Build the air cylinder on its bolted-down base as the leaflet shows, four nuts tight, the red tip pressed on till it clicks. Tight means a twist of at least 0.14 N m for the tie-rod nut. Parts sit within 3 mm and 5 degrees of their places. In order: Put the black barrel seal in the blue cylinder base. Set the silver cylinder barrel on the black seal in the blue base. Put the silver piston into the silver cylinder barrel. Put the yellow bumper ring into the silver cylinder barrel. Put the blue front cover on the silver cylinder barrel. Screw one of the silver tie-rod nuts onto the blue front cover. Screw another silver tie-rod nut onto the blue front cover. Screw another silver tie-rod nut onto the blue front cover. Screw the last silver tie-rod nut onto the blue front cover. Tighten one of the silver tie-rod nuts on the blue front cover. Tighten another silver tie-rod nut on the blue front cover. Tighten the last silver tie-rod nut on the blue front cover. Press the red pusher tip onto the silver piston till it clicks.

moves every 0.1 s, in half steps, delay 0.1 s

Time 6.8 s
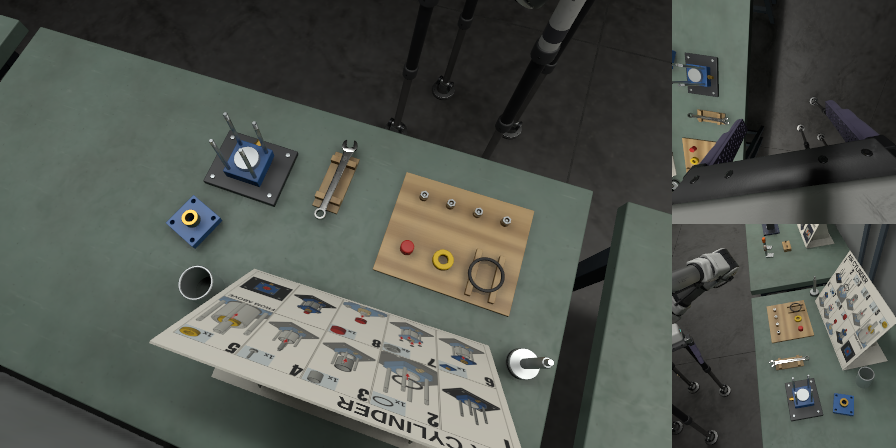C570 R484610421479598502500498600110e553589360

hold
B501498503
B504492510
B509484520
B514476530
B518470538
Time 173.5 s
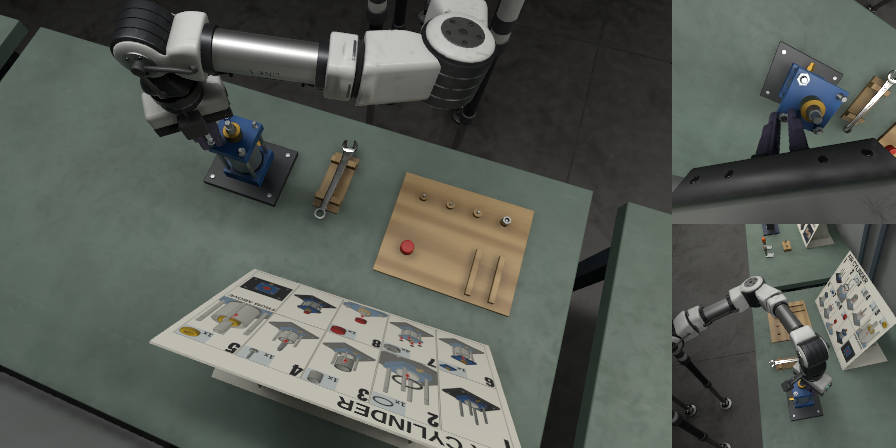C570 R441656341500600500600500509012e530613343

R498500501500614500500
R498500501500614500500e502500501
R499500502500612500500e503480503
R499500502500612500500
R500500500500606500500
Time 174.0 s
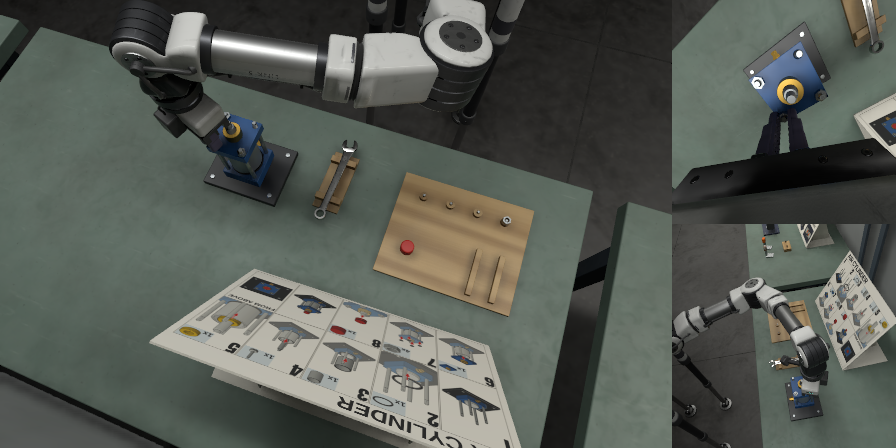C570 R441656341500600500561500421012e530612343

R500500500500570500500
hold
hold
hold
R500500500500500500515
R500500500500500500508
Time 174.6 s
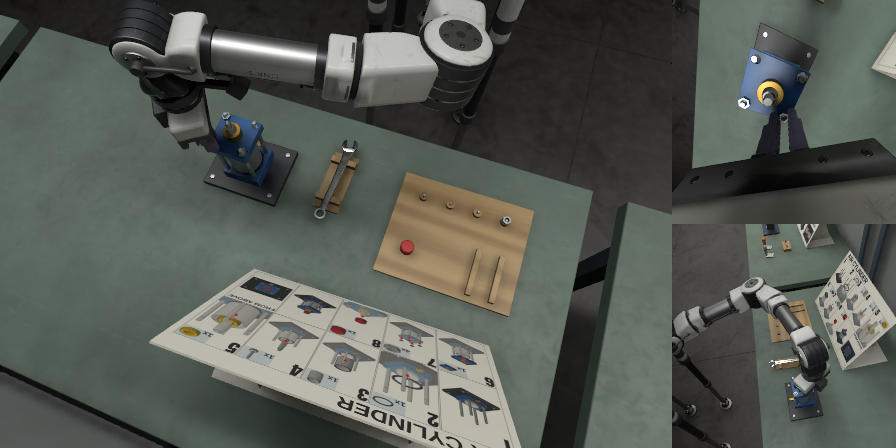C570 R441656341500600500525500403012e530613343

hold
hold
R500500500500476500500
R500500500500434500500
R500500500500400500500
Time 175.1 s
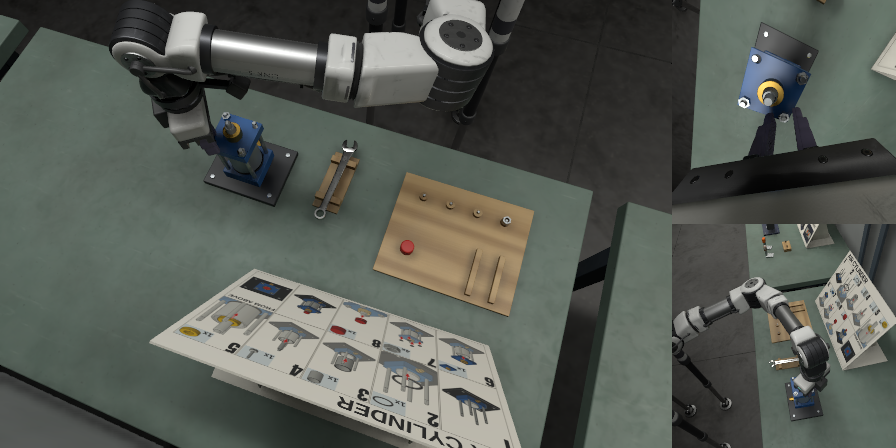C570 R441656341500600500536500407020e530612343

R500498500500388500500
R500498500500388500500
R500500500500388500500
R500500500500386500500
R500500500500386500500
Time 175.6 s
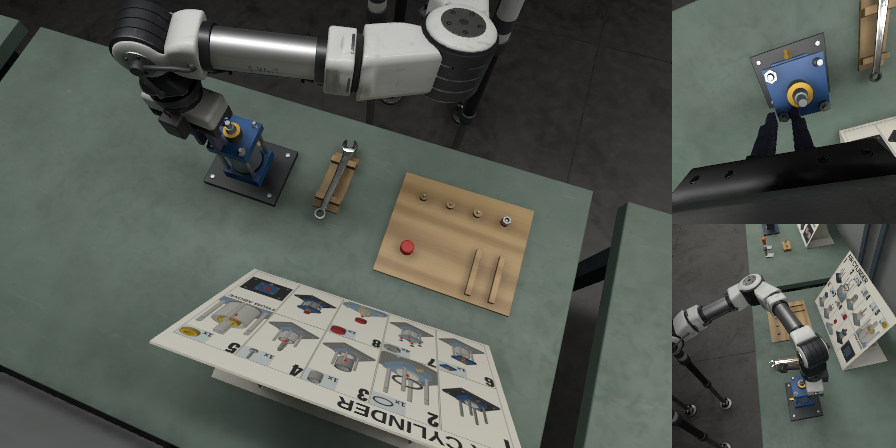C570 R441656341500600500598500478020e531608344

R500500500500388500500
R500500500502388501500
R500500500499386502500
R500500500500386500500
R500500500500388500500
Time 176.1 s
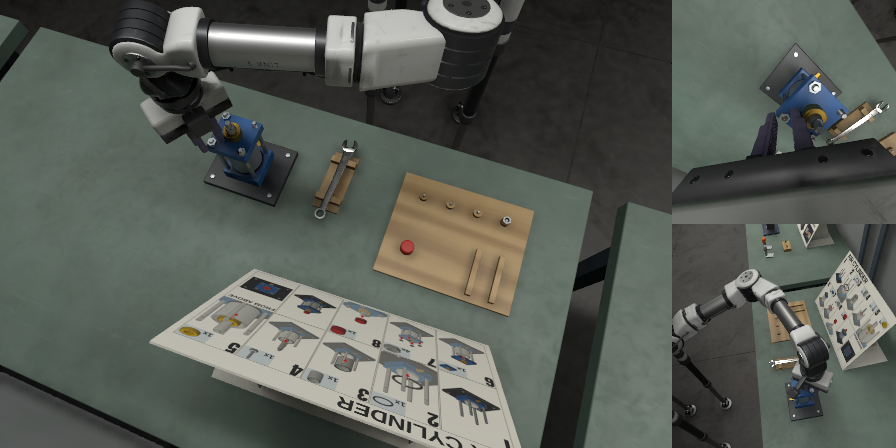C570 R441656341500600500570500571020e531603345

R500500500500388500500
R500500500500388500500
R500500500500388500500
R500500500500386500500e502500501
R500500500500386500500
